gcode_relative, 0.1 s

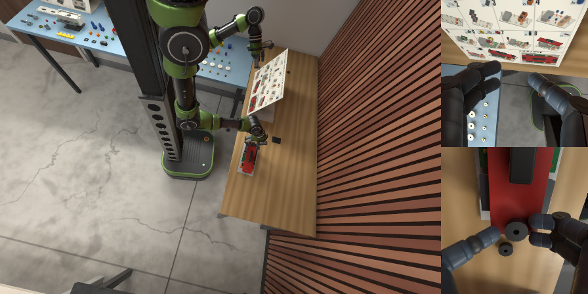R 452 -162 44, -4 0 -100, -100 5 4, 30, tips 0 -24 129, 12 23 131, -12 23 130. L 404 187 352, 43 16 -89, -14 -96 -24, 32, tips 0 25 146, 12 -24 147, -12 -24 147. Base. Camera 168 -653 1069, 7 40 -91, 99 7 11

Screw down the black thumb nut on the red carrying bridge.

T1 G91 G1 X-0.8 Y0.1 Z-1.5 A0.0 B0.0 C0.0 S30.0
T2 G91 G1 X0.0 Y0.0 Z0.0 A0.0 B0.0 C0.0 S32.1
